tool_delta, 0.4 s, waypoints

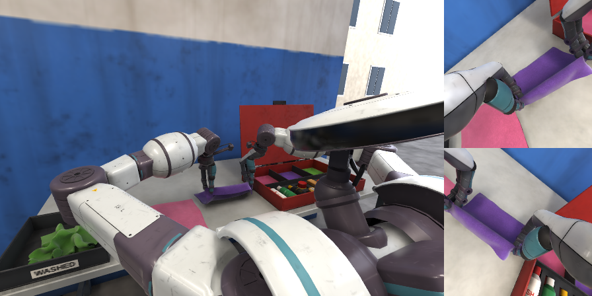R 147 445 961, 9 97 -23, -49 25 84, 0, tips 21 48 154, 27 68 155, 4 62 155. L -44 446 875, 12 97 -22, 30 -24 -92, 2, tips 22 -44 154, 31 -67 155, 6 -66 155. Base. Camera 1361, 1 28 96, 100 -2 0

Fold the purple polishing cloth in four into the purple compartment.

R503467520509501500500t504529488i501481492m502490495 L503533520491501500498t501483494i499511496m500505498 B500500500
